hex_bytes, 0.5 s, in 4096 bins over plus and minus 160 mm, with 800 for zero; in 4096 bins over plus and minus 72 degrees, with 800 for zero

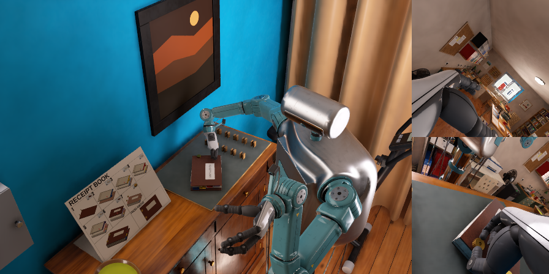R 1 1296 1595, 0 100 0, 12 0 -99, 7, tips 18 30 106, 18 61 106, 6 44 71. L 16 728 636, -99 0 -11, -11 0 99, 96, tips 15 12 123, 21 -106 124, 4 -106 125. Base. Camera 1339, -2 59 81, 100 3 0

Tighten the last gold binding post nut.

8047E8800809802DACFFF8017EC8157FF80C80D8018017D1800800800800800800000800800800800800800800800800800800800
